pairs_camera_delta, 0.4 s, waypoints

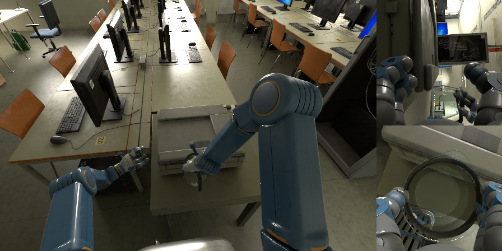R 32 170 779, -17 24 96, 92 -32 24, 91, tips 0 -52 117, 16 62 119, -16 61 119. L -240 153 910, 75 -47 46, 0 -70 -72, 64, tips 0 44 116, 15 -43 117, -15 -43 117. Camera 1681, 0 -69 -72

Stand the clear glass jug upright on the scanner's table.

R: position x=+1 y=+64 z=+65 rotation rx=-0.3 ry=+0.0 rz=+0.0 grip=-15 thumb thumb_x=+0 thumb_y=+18 thumb_z=-2 index index_x=-2 index_y=-14 index_z=+3 middle middle_x=+3 middle_y=-11 middle_z=+2 | L: position x=+0 y=+0 z=+0 grip=-1 thumb thumb_x=+0 thumb_y=+0 thumb_z=+0 index index_x=+0 index_y=+0 index_z=+0 middle middle_x=+0 middle_y=+0 middle_z=+0
